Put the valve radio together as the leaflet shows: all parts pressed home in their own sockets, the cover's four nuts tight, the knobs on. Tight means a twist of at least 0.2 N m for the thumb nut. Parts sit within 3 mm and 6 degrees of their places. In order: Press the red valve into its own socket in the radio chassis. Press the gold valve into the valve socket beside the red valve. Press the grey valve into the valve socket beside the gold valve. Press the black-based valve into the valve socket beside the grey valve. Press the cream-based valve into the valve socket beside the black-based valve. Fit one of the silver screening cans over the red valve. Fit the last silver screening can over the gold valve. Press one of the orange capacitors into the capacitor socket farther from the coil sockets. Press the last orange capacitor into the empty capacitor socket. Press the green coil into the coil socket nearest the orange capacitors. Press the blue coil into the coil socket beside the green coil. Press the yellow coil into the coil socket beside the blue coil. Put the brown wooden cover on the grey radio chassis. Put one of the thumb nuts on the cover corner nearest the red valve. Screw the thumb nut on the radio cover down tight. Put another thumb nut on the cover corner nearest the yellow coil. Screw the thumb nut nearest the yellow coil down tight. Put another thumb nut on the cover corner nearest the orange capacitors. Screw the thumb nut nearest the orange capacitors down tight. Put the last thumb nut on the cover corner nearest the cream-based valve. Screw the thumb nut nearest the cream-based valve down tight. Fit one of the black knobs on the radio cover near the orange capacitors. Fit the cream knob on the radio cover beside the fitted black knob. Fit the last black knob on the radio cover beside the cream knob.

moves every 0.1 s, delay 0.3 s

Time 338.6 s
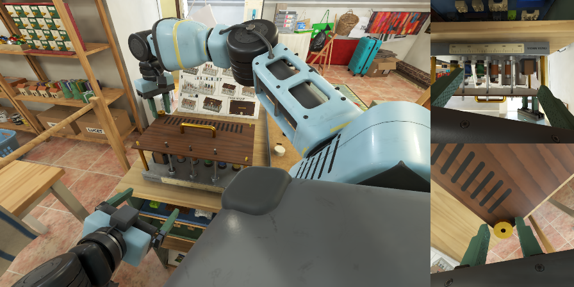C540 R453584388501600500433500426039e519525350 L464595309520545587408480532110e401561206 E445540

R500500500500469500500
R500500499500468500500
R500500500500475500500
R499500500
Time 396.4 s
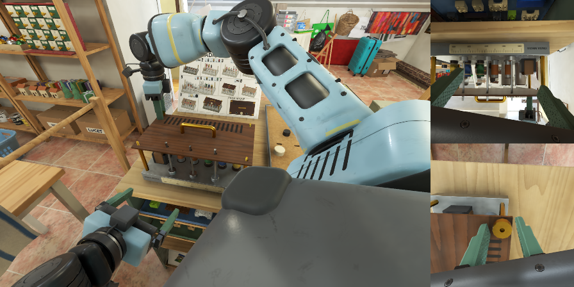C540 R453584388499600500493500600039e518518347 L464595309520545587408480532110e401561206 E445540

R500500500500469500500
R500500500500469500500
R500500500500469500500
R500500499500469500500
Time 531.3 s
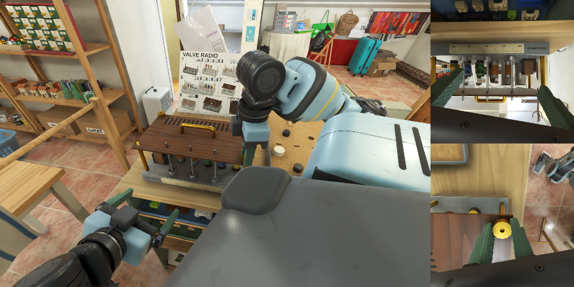C540 R526582332500600500502500400025e594560342 L469593308521545587408480533110e405559204 E445540

R500500500500515500500
R500500500500512500500
R500500500500506500500
hold
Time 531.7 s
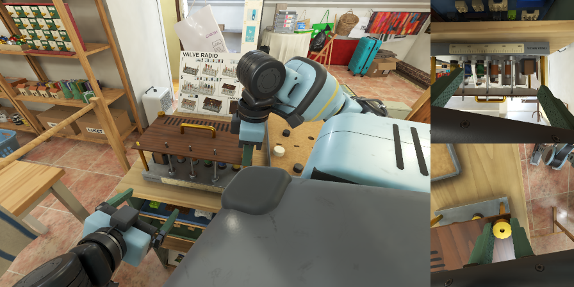C540 R526582332500600500479500402025e595560342 L469593308521545587408480533110e405559204 E445540

hold
R500500500500508500500
R500500500501523500500
R500500500501534500500
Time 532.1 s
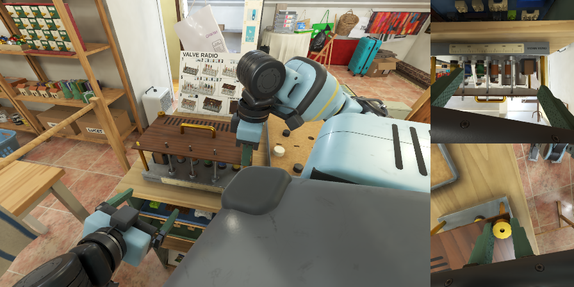C540 R526582332500600500471500404025e595559342 L469593308521545587408480533110e405559204 E445540

R500500500500537500500
R500500500500538500500
R500500500500538500500
R500500500500537500500
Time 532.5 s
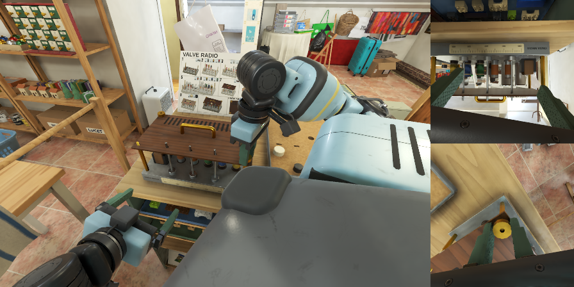C540 R525582332500600501439500421025e595559342 L469593308521545587408480533110e405559204 E445540

R500500500500537500500
R500500500500538500500
R500500500500538500500
R500500500500537500500
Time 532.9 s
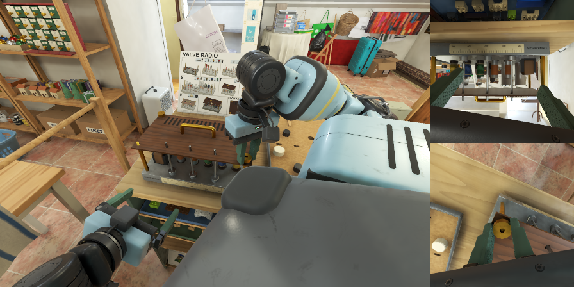C540 R525582332500600500406500465025e595558342 L469593308521545587408480533110e405559204 E445540

R500500500500537500500
R500500500500538500500
R500500500500538500500
R500500500500537500500
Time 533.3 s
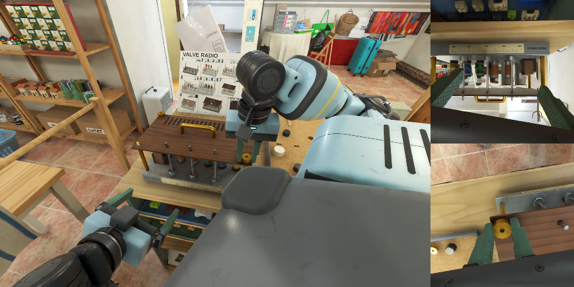C540 R525582332501600500402500520025e595557342 L469593308521545587408480533110e405559204 E445540

R500500500500529500500
R500500500500515500500
hold
hold
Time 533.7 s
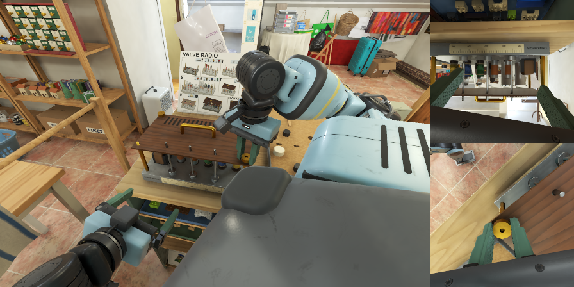C540 R525582332500600500427500568025e596557342 L469593308521545587408480533110e405559204 E445540

R500500500500500500514
hold
hold
hold
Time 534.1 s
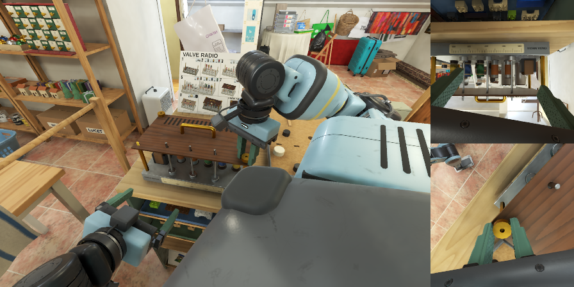C540 R525582332500600500432500574026e596557342 L469593308521545587408480533110e405559204 E445540

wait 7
R500500500500493500500
R500500500500481500500
R500500500500472500500
R500500500500469500500
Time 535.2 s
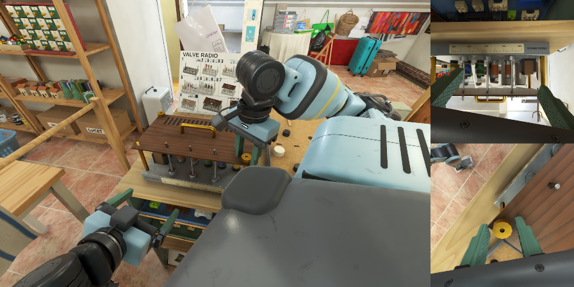C540 R525582332500600500431500573039e596557342 L469593308521545587408480533110e405559204 E445540

R500500500500469500500
R500500500500469500500
R500500500500469500500
R500500500500469500500
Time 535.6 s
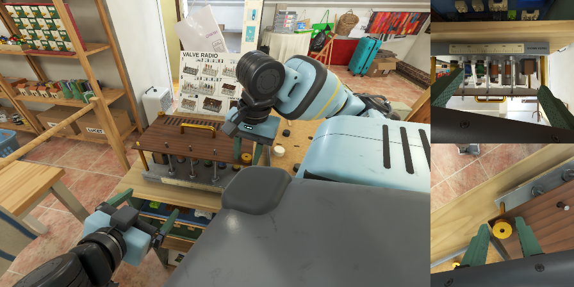C540 R525582332501600500408500540039e595557342 L469593308521545587408480533110e405559204 E445540

R500500501499469500500
R501500501499469500500
R501500500500469500500
R500500499501468500500
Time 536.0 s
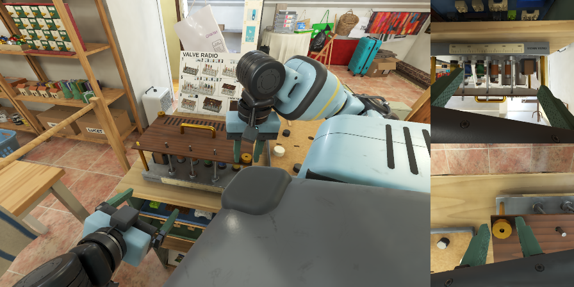C540 R525582332500600500400500495039e595558342 L469593308521545587408480533110e405559204 E445540

R500500500500468500500
R500500500500469500500
R500500500500469500500
R500500500500469500500
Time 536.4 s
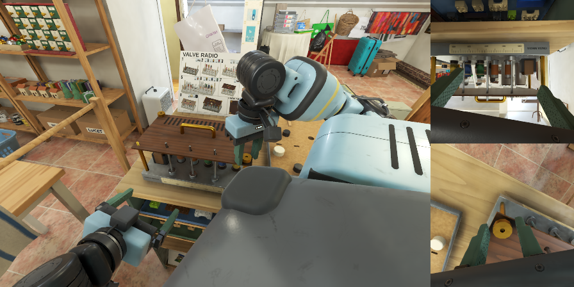C540 R525582332500600500414500450039e595559342 L469593308521545587408480533110e405559204 E445540

R500500500500469500500
R500500500500469500500
R500500500500469500500
R500500500500469499500
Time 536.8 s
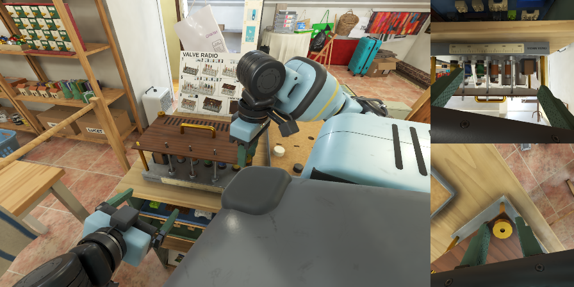C540 R526582332500600500445500416039e595559342 L469593308521545587408480533110e405559204 E445540

R500500500500469499500
R499500500500469500500
R500500500500469500500
R500500500500469500500
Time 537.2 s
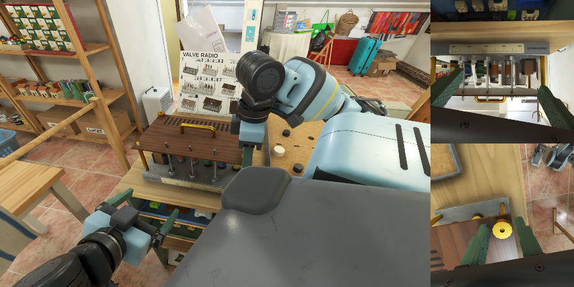C540 R526582332501600500488500401039e594559343 L469593308521545587408480533110e405559204 E445540

R500500500500469500500
R500500500499469500500
R500500501499469500500
R500500501500476500500
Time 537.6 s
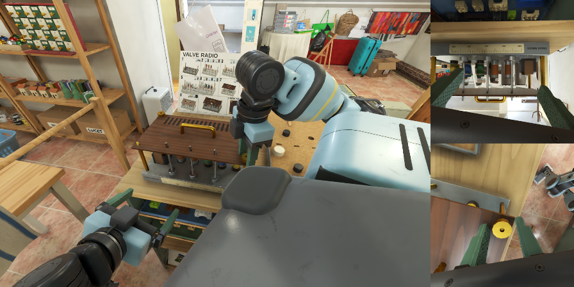C540 R525582332501600500534500406039e594560343 L469593308521545587408480533110e405559204 E445540

R500500500500488500500
R500500499
hold
hold
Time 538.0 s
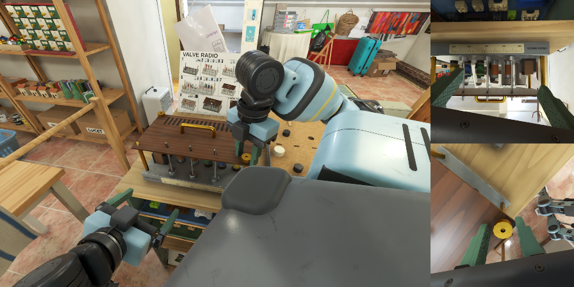C540 R525582332501600500567500426039e594560343 L469593308521545587408480533110e405559204 E445540

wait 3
R500500500500500500497
hold
R500500500500500500497
hold
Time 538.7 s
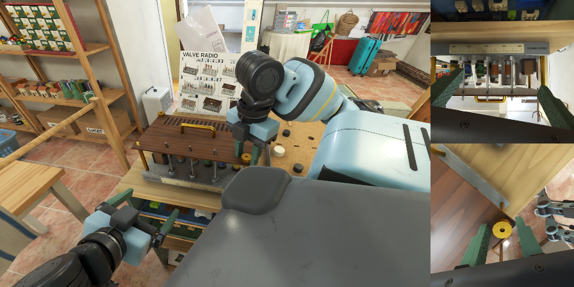C540 R525582332501600500568499426038e594560343 L469593308521545587408480533110e405559204 E445540

R500500500500500500497
hold
R500500500500500500497
hold
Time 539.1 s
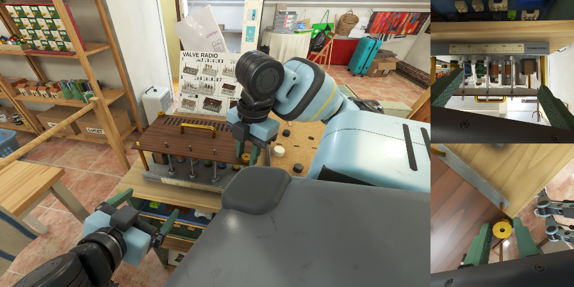C540 R525582332501600500568499426030e594560343 L469593308521545587408480533110e405559204 E445540

R500500500500500500497
hold
R500500500500500500497
hold
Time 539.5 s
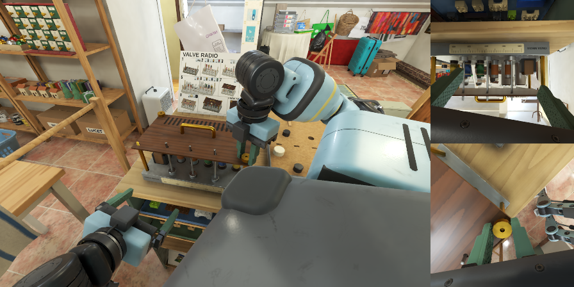C540 R525582332501600500568499426025e594560343 L469593308521545587408480533110e405559204 E445540

hold
hold
hold
R500500500500500500497
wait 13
R500500500501509500500
R500500500501525500500
R500500500500536500500
R500500500500540500500
R500500500500540500500
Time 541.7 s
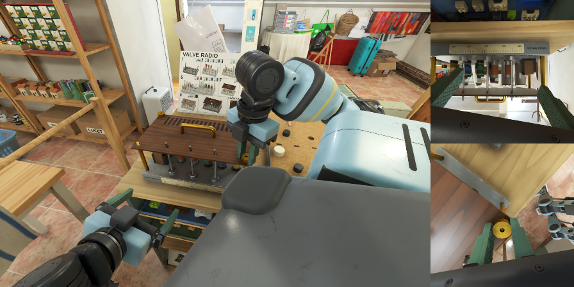C540 R525582332501600500560500420025e594560343 L469593308521545587408480533110e405559204 E445540

R500500500500540500500
R500500500500541500500
R500500500501541500500
R500500500501541500500
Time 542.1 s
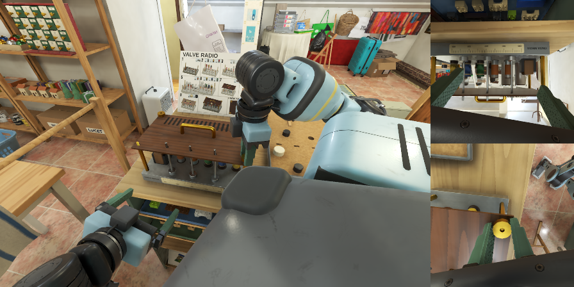C540 R525582332501600500506500400025e594559343 L469593308521545587408480533110e405559204 E445540

R500500500500535500500
R500500500500524500500
R500500500500516500500
R500500500500514500500
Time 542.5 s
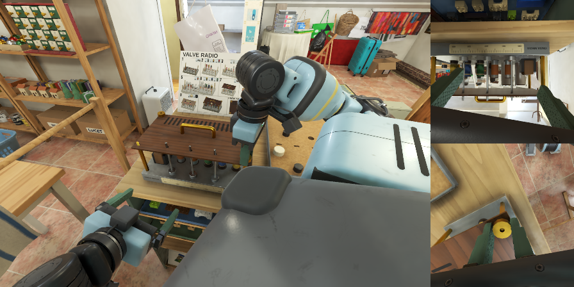C540 R525582332501600500450501414025e594559343 L469593308521545587408480533110e405559204 E445540

R500500500500514500500
R500500500500514500500
R500500500500514500500
R500500500500514500500
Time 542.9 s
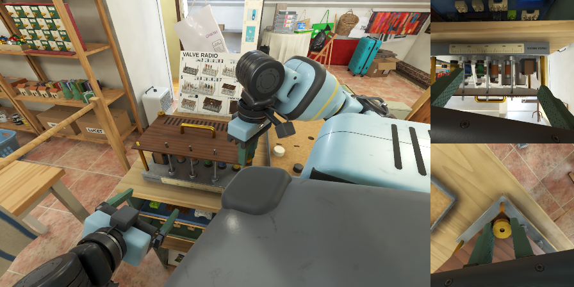C540 R525582332501600500430501429025e595558342 L469593308521545587408480533110e405559204 E445540

R500500500500514500500
R500500500500495500500
hold
hold
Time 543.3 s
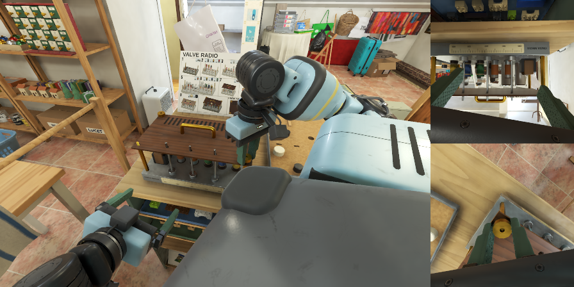C540 R525582332501600500417501444026e595558342 L469593308521545587408480533110e405559204 E445540

hold
hold
R500500500500500500514
hold
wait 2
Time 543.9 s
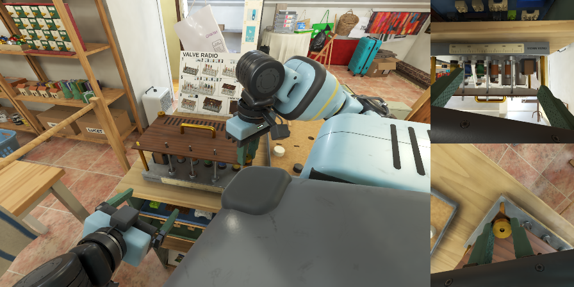C540 R525582332501600500421500439025e595558342 L469593308521545587408480533110e405559204 E445540

hold
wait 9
R500500500500493500500
R500500500500481500500
R500500500500472500500
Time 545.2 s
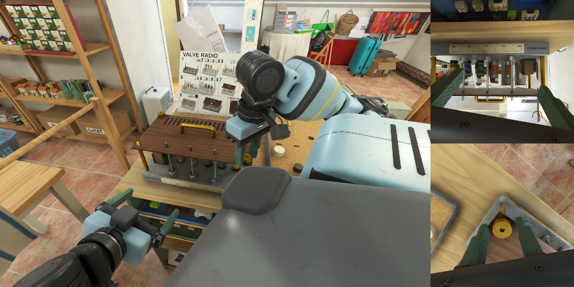C540 R525582332501600500421500439039e595558342 L469593308521545587408480533110e405559204 E445540

R500500500500469500500
R500500500500469500500
R500500500500469500500
R500500500500476500500
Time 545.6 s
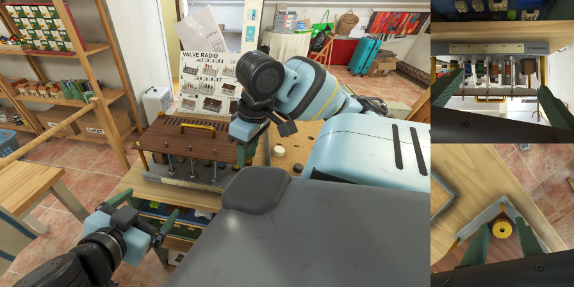C540 R525582332501600500443500418039e595559343 L469593308521545587408480533110e405559204 E445540

R500500500500488500500
hold
hold
hold
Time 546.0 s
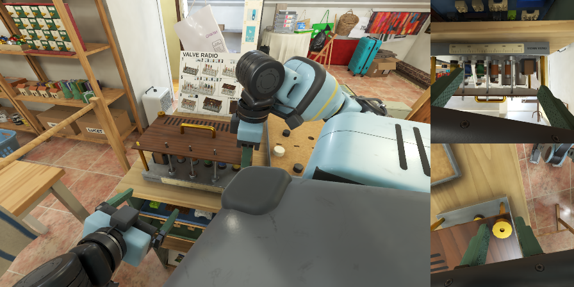C540 R525582332501600500478500403039e594559343 L469593308521545587408480533110e405559204 E445540

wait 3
R500500500500500500493
hold
R500500500500500500493
R500500500500500500493
R500500500500500500493
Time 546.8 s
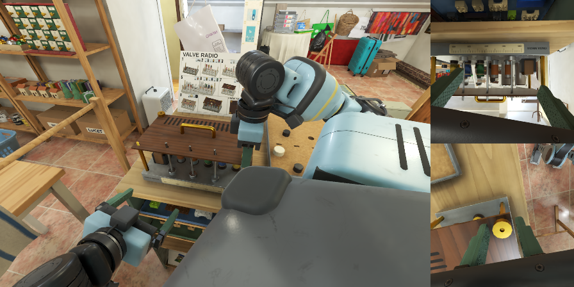C540 R525582332501600500478500402035e594559343 L469593308521545587408480533110e405559204 E445540

R500500500500500500493
hold
R500500500500500500493
hold
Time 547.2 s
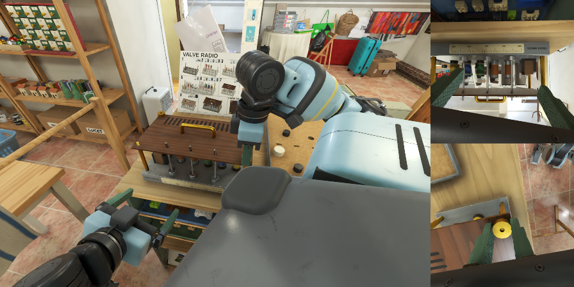C540 R525582332501600500479500402025e594559343 L469593308521545587408480533110e405559204 E445540

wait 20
R500500500500502500500
R500500500500507500500
R500500500500511500500
R500500500500510500500
R500500500500507500500
R500500500500505500500
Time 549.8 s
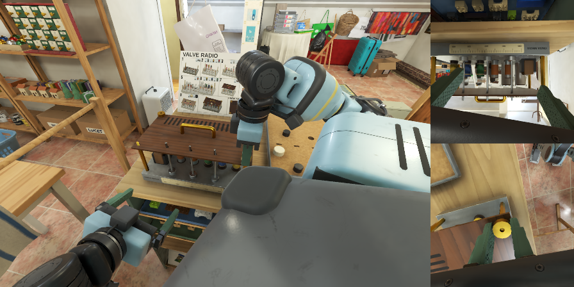C540 R525582332501600500473500404024e594559343 L469593308521545587408480533110e405559204 E445540

R500500500500505500500
R500500500500505500500
R500500500500504500500
R500500500500504500500
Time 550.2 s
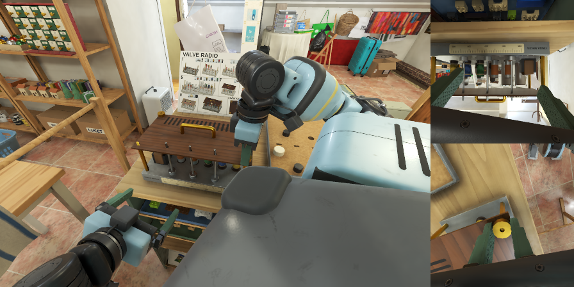C540 R525582332501600500464500407024e594559343 L469593308521545587408480533110e405559204 E445540

R500500500500505500500
R500500500500505500500
R500500500500498500500
hold
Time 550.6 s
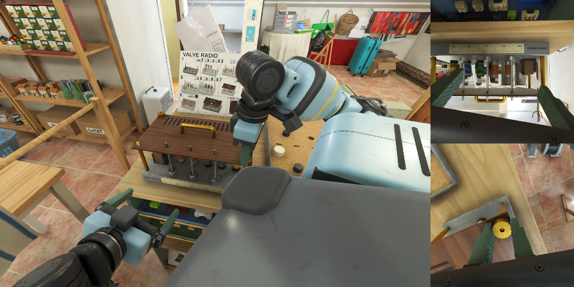C540 R525582332501600500459500409024e594559343 L469593308521545587408480533110e405559204 E445540

hold
hold
hold
R500500500500500500515
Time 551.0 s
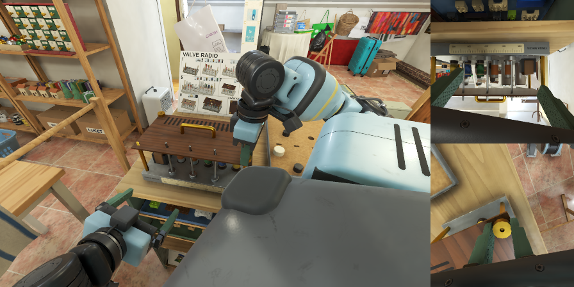C540 R525582332501600500460500409024e594559343 L469593308521545587408480533110e405559204 E445540

hold
hold
hold
hold
hold
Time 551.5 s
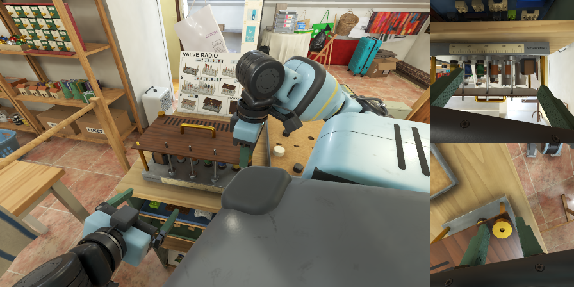C540 R525582332501600500460500409039e594559343 L469593308521545587408480533110e405559204 E445540

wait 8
R500500500500496500500
R500500500500489500500
R500500500500483500500
R500500500500485500500
hold
hold
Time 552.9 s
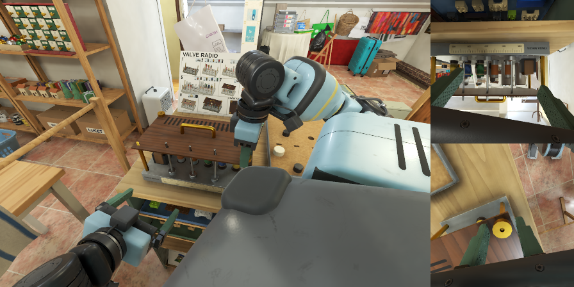C540 R525582332501600500466500406039e594559343 L469593308521545587408480533110e405559204 E445540

R500500500500500500500
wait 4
R500500500500500500461
hold
hold
hold
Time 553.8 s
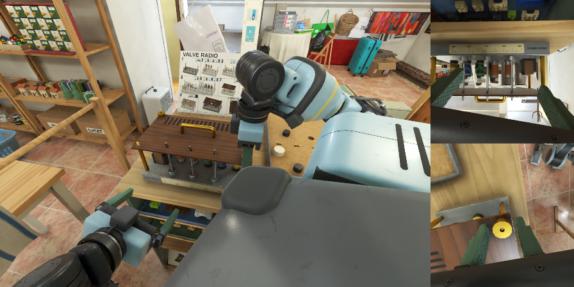C540 R525582332501600500479500402039e594559343 L469593308521545587408480533110e405559204 E445540

hold
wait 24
R500500500500502500500
R500500500500507500500
R500500500500511500500
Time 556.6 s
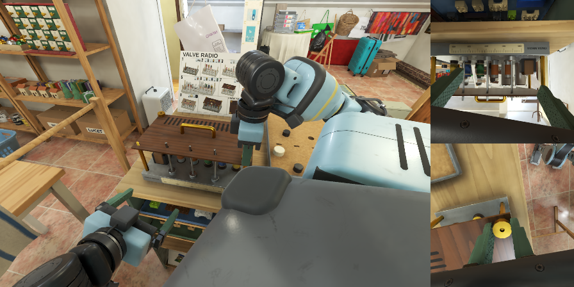C540 R525582332501600500479500402025e594559343 L469593308521545587408480533110e405559204 E445540

R500500500500510500500
R500500500500507500500
R500500500500505500500
R500500500500504500500
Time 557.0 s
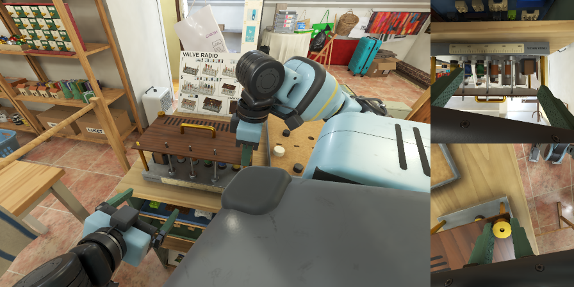C540 R525582332501600500470500405025e594559343 L469593308521545587408480533110e405559204 E445540

R500500500500504500500
R500500500500505500500
R500500500500505500500
R500500500500504500500
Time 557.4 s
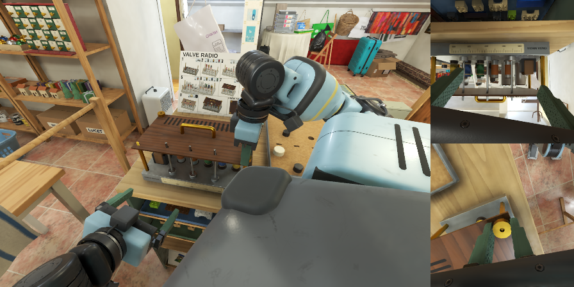C540 R525582332501600500464500407024e594559343 L469593308521545587408480533110e405559204 E445540

R500500500500504500500
R500500500500505500500
R500500500500505500500
R500500500500504500500
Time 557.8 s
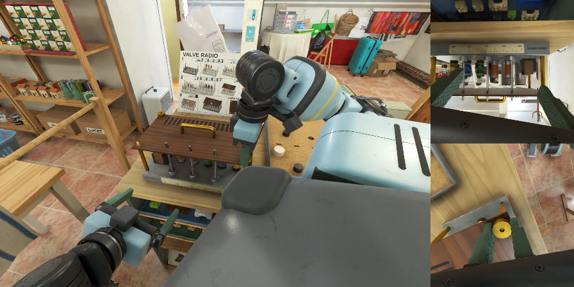C540 R525582332501600500459500409024e594559343 L469593308521545587408480533110e405559204 E445540

R500500500500504500500
R500500500500505500500
R500500500500505500500
R500500500500505500500
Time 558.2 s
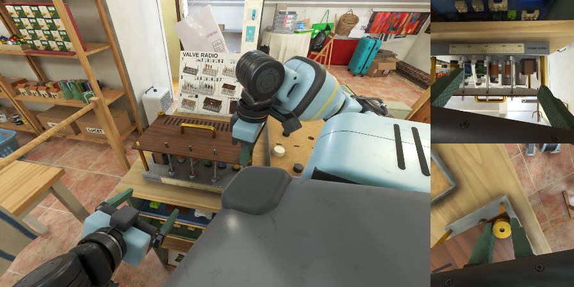C540 R525582332501600500454500411024e594559343 L469593308521545587408480533110e405559204 E445540

R500500500500505500500
R500500500500505500500
R500500500500504500500
R500500500500499500500
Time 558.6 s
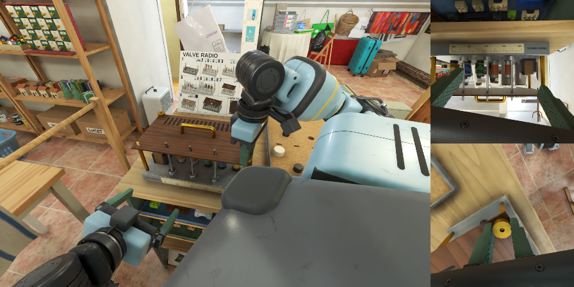C540 R525582332501600500449500414024e594559343 L469593308521545587408480533110e405559204 E445540

hold
hold
hold
hold
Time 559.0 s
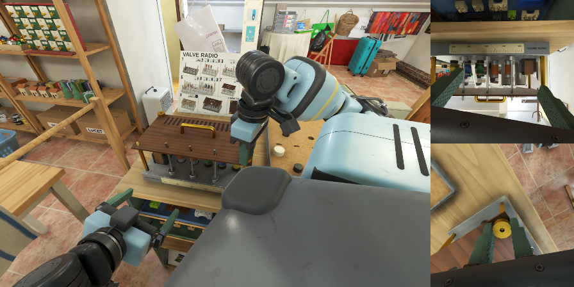C540 R525582332501600500447500415024e595559343 L469593308521545587408480533110e405559204 E445540

R500500500500499500515
hold
R500500500500500500500
hold
hold
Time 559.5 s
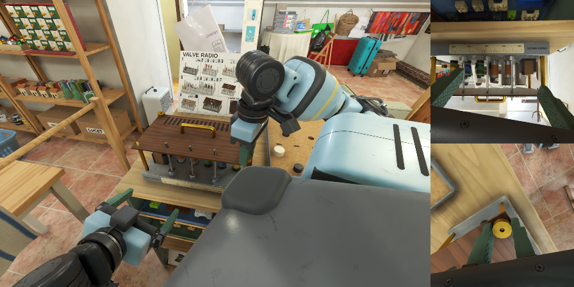C540 R525582332501600500448500415034e594559343 L469593308521545587408480533110e405559204 E445540

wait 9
R500495500
R501491499e501489501
R500488499
R501487499
